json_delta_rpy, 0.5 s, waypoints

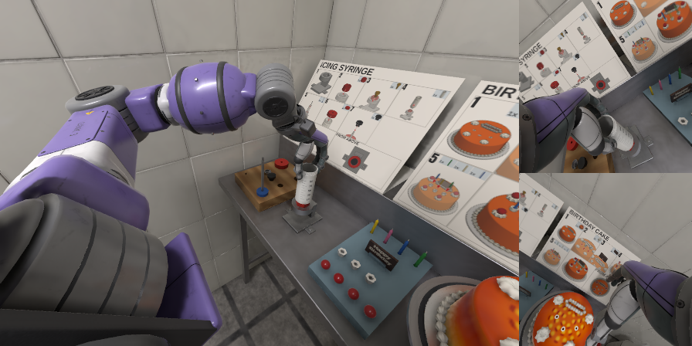R 477 -85 386, 0 0 -100, 100 0 0, 96, tips 15 -12 123, 21 106 124, 4 106 125, -13 107 122. L 465 352 179, 0 1 -100, -100 -6 0, 37, tips 15 -21 124, 24 -73 126, 6 -73 125, -10 -43 56. Base. Head 58 35. Camera 152 75 457, 43 69 -58, 85 -53 0

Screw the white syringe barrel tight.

{"right": {"position": {"x": 0.3, "y": -0.2, "z": -0.2}}, "left": {"position": {"x": 1.4, "y": 0.5, "z": -1.1}, "rotation": {"roll": -0.4, "pitch": -0.2, "yaw": -57.1}, "grip": 0.22, "thumb": {"thumb_x": 0.0, "thumb_y": -19.5, "thumb_z": -4.5}, "index": {"index_x": -1.7, "index_y": 10.5, "index_z": -2.2}, "middle": {"middle_x": 0.0, "middle_y": 8.6, "middle_z": -2.0}, "ring": {"ring_x": 0.0, "ring_y": 0.4, "ring_z": 0.0}}, "base": {"forward": 0.0, "left": 0.1, "turn_left": 0.0}}
